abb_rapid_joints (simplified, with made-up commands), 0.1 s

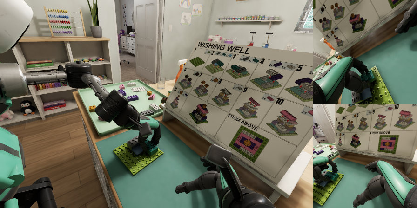R joints 91 108 -83 125 -51 32 -172, 462 -292 64, 0 70 -72, 100 0 0, 96, tips 15 -12 123, 21 106 124, 4 106 125, -13 107 122, -28 104 102. L joints 103 7 -89 109 47 -99 99, 467 -116 30, 3 -2 -100, -100 -1 -3, 19, tips 14 -28 125, 23 -62 126, 6 -63 126, -10 -43 56, -22 -42 51. Torso joints 105. Camera 222 -382 393, 62 62 -48, 72 -70 4
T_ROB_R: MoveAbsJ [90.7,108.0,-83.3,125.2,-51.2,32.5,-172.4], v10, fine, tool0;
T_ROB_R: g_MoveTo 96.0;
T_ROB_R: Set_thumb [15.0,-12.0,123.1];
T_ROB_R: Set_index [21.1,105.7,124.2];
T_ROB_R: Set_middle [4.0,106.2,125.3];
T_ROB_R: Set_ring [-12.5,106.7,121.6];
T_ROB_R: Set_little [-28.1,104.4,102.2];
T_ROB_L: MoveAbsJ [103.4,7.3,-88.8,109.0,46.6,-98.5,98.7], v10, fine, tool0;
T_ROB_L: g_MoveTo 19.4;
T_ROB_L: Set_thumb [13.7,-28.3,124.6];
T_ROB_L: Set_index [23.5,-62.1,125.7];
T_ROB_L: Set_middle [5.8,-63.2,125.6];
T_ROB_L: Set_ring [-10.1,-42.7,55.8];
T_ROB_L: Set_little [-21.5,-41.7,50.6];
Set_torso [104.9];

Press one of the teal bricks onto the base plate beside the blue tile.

T_ROB_L: MoveAbsJ [103.4,7.5,-88.9,109.3,46.6,-98.6,98.7], v20, fine, tool0;
T_ROB_L: g_MoveTo 4.6;
T_ROB_L: Set_thumb [17.4,-55.3,115.1];
T_ROB_L: Set_index [21.4,-48.4,121.3];
T_ROB_L: Set_middle [5.3,-50.1,120.3];
T_ROB_L: Set_ring [-10.0,-42.5,56.0];
T_ROB_L: Set_little [-21.0,-41.3,50.9];
